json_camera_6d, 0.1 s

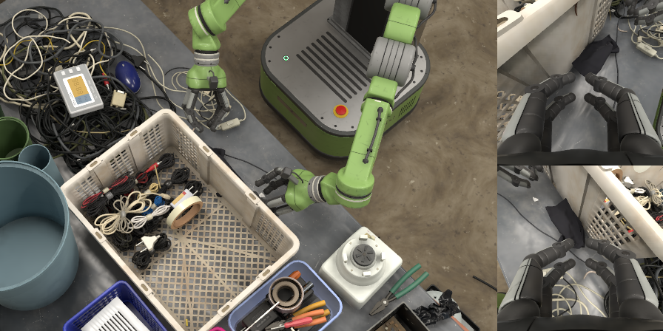R -105 -99 1926, -4 94 33, -96 6 -28, 16, tips 18 -16 146, 18 16 147, -18 16 147, -18 -16 146. L 33 64 1876, -77 7 63, 29 -85 45, 14, tips 18 15 147, 18 -15 146, -18 -15 147, -18 15 147. Camera 1795, 1 -41 -91
{"right": {"position": [-0.105, -0.099, 1.926], "rotation": [0.286, 0.322, -0.902, -0.957, 0.059, -0.283], "gripper": 0.016, "thumb": [0.018, -0.016, 0.146], "index": [0.018, 0.016, 0.147], "middle": [-0.018, 0.016, 0.147], "ring": [-0.018, -0.016, 0.146]}, "left": {"position": [0.033, 0.064, 1.876], "rotation": [-0.568, -0.527, -0.631, 0.289, -0.846, 0.447], "gripper": 0.014, "thumb": [0.018, 0.015, 0.147], "index": [0.018, -0.015, 0.146], "middle": [-0.018, -0.015, 0.147], "ring": [-0.018, 0.015, 0.147]}}

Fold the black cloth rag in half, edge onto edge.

{"right": {"position": [-0.100, -0.093, 1.926], "rotation": [0.243, 0.363, -0.899, -0.964, -0.014, -0.266], "gripper": 0.016, "thumb": [0.018, -0.016, 0.147], "index": [0.018, 0.016, 0.147], "middle": [-0.018, 0.016, 0.147], "ring": [-0.018, -0.016, 0.146]}, "left": {"position": [0.033, 0.064, 1.876], "rotation": [-0.568, -0.527, -0.632, 0.288, -0.847, 0.447], "gripper": 0.014, "thumb": [0.018, 0.015, 0.147], "index": [0.018, -0.016, 0.146], "middle": [-0.018, -0.015, 0.147], "ring": [-0.018, 0.014, 0.147]}}
